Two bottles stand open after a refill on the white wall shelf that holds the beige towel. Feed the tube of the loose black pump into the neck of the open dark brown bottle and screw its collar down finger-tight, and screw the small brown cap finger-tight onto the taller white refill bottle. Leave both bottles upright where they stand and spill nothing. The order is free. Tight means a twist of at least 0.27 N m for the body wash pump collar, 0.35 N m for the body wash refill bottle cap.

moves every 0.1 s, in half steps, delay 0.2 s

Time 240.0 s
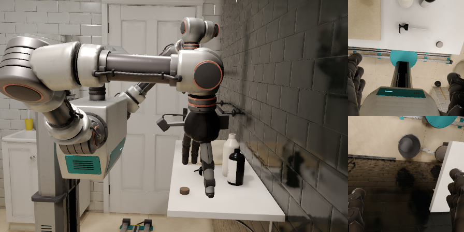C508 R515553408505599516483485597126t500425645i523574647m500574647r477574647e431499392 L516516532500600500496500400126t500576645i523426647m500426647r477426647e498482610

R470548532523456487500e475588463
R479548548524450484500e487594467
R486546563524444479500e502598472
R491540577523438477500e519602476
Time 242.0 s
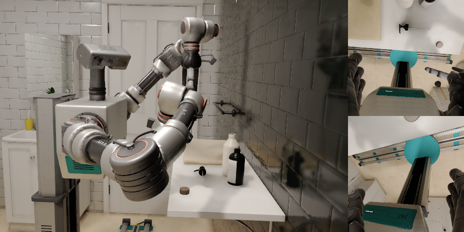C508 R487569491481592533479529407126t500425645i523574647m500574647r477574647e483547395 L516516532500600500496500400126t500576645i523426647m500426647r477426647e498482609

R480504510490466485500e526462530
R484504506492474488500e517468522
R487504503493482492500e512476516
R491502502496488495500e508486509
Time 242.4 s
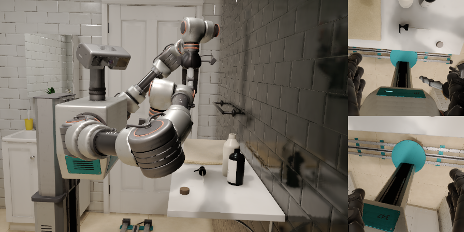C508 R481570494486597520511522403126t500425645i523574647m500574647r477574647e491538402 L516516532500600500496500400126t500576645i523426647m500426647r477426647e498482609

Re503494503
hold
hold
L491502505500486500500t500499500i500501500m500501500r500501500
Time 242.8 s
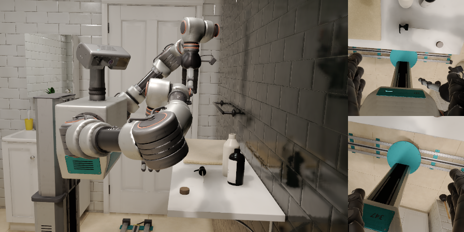C508 R480570495487598517518519404126t500425645i523574647m500574647r477574647e493534405 L516516532500600500496500400126t500576645i523426647m500426647r477426647e498482610

L481504512500466500500t500493500i500507500m500507500r500507500
L466508519500442500500t500488500i500512500m500512500r500512500
R501500502500498500500t500502500i500498500m500498500r500498500 L452510524500422500500t500488500i500511500m500511500r500511500e461472534
R512498511499492498500t500508500i500492500m500492500r500492500 L446510526500412500500t500490500i500511500m500511500r500511500e450466536
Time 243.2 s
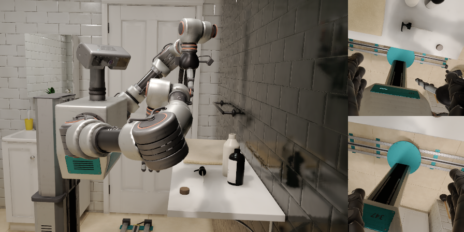C508 R480570495487598517518519404126t500425645i523574647m500574647r477574647e493534405 L513517533500600500514500401124t500572645i523430647m500430647r477430647e496481611

R530494522496482498500t500512500i500488500m500488500r500488500 L444510528500408500500t500493500i500511500m500511500r500511500e445466538
R553490539495464497500t500511500i500489500m500489500r500489500 L446512529498406501500t500494500i500511500m500511500r500511500e441468536
R573488556495452494500t500509499i500489499m500489499r500489499 L447514531500406503500t500494500i500511500m500511500r500511500e437470534
R582488563496446493500t500507499i500489499m500489499r500489499 L448512532500406503500t500493500i500511500m500511500r500511500e448480532
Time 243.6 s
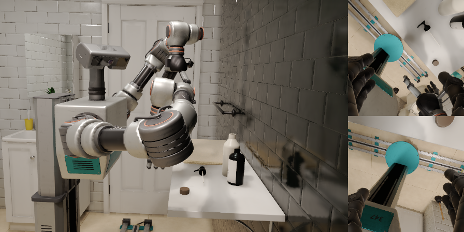C508 R485569498486598514528517406113t500433646i523564647m500564647r477564647e496534408 L501519539501600500573499432099t500561646i523444647m500444647r477444647e486474619

R585486563496444490500t500506500i500489500m500489500r500489500 L447512531498406501500t500493500i500511500m500511500r500511500e476498537
R587486562496442490500t500506500i500488500m500488500r500488500e540474582 L444512528500406500500t500492499i500511500m500511500r500511500e493508538
R587486562496442490500t500507500i500487500m500487500r500487500e526456575 L449512527501412502500t500491499i500505500m500505500r500505500e499512533
R585484563499442487500t500508500i500488500m500488500r500488500e517448570 L460508522500430503500t500490500i500505500m500505500r500505500e498510525
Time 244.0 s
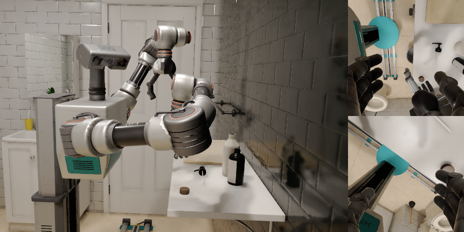C508 R503566511487599505565512425092t500441645i523551646m500551646r477551646e509533426 L489522546501600500600499497080t500554646i523457647m500457647r477457647e476470627

R585486563501442486500t500509500i500488500m500488500r500488500e516462569 L472506514500452503500t500490500i500503500m500503500r500503500e505510517
R581492559502442487500t500510500i500495500m500495500r500495500e517484568 L484502506501476502500t500490500e508506509
R573502550504444489500t500510500i500495500m500495500r500495500e516500558 L496502501501492502500t500494499i500505499m500505499r500505499
R552516534502454490500t500511500 L502500499t500499500i500501500m500501500r500501500
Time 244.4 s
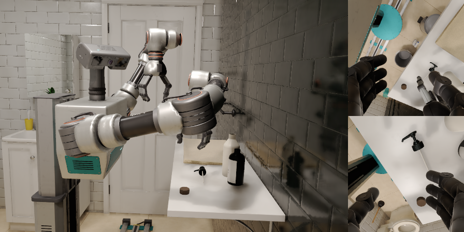C508 R522563525493600499592506460071t500449645i523537647m500537647r477538647e514524443 L481524550500600500591500542064t500544645i523463647m500463647r477463647e475472633

R530526519502466490500t500510500 L502500499t500499500i500501500m500501500r500501500
R512520508503480495500t500502500i500498500m500498500r500498500 Lt500498500i500499500m500499500r500499500
R503508503503492497500t500512498i500492499m500492499r500492499
R500502500t500504500i500499500m500499500r500499500
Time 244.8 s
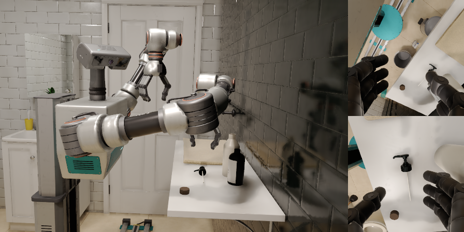C508 R532567531499600499600501490057t500460645i523535647m500535647r477535647e517526452 L481524550500600500590500544058t500540645i523465647m500465647r477465647e476472633

Rt500509498i500496499m500496499r500496499
Rt500499500i500503500m500503500r500503500
Rt500499500
R500502500t500502501i500499501m500499501r500499501
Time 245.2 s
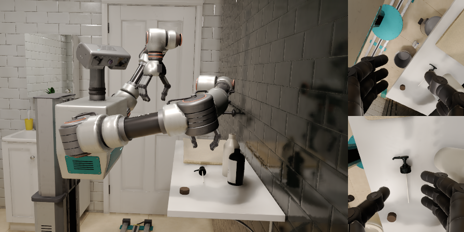C508 R532568531500600500600500492047t500466644i523531646m500531646r477531646e517527451 L481524550500600500590500544057t500539645i523464646m500464646r477464646e476472633

R500514500t500505500i500498500m500498500r500498500
R499534498t500502500i500498500m500498500r500499500
R499560498t500505499i500497500m500497500r500497500
R500580500t500500501i500499500m500499500r500499500
R500582500t500500501
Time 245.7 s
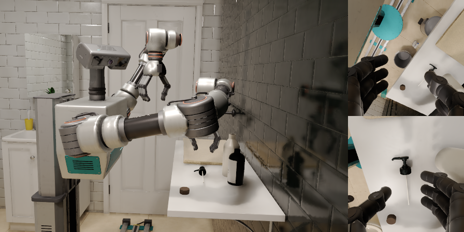C508 R532571531500600500600500492044t500468645i523531646m500531646r477531646e518528451 L481524550500600500590500544057t500538645i523464646m500464646r477464646e476472633

R500572500t500502500i500498500m500498500r500498500
R498554501t500505500i500495500m500495500r500495500
R497536500
R500520500t500505500i500495500m500496500r500496500
